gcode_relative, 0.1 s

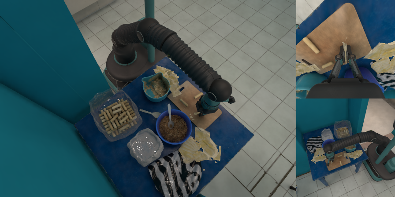R 88 694 22, 0 0 -100, 51 86 0, 2. Camera 422 738 764, -24 -33 -91, -76 65 -4

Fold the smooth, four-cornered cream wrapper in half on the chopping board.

G91 G1 X0.0 Y0.1 Z3.5 A3.1 B-1.9 C-0.1 S1.0
